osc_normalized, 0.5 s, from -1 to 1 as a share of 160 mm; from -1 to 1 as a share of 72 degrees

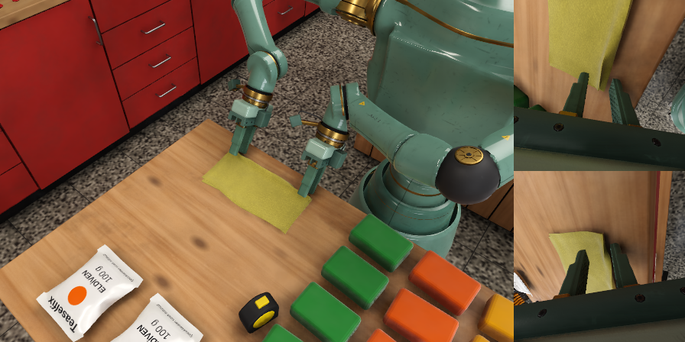R 400 -342 24, 53 3 -85, -85 -3 -53, 30. L 395 -142 23, 53 1 -85, -84 -3 -53, 28. Camera 914 146 750, -50 -42 -75, -64 76 0

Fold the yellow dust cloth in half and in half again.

[-0.024, 0.068, 0.257, -0.085, 0.072, 0.268, 0.37, -0.060, 0.106, 0.358, -0.005, 0.061, 0.001, 0.43]
